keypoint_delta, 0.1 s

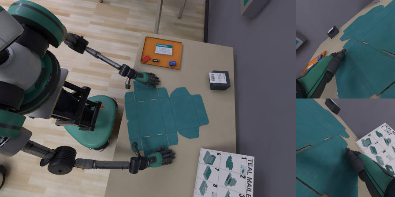R 111 1003 -39, 22 98 -3, 95 -20 25, 28, tips 55 104 74, 26 141 101, 4 153 102, -17 145 97, -39 121 88. L 27 993 450, 14 99 0, -99 14 -2, 28, tips 56 -104 75, 26 -141 101, 5 -153 102, -18 -145 97, -40 -122 85. Base. Camera 1756, 5 94 33, 100 -5 0

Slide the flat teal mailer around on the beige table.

R487505493493499511484504511i500503496m500500500r500500500l500502497 L499510500504499500495500500t500500500i500497496m500501500r500500500l500499500 B500500500
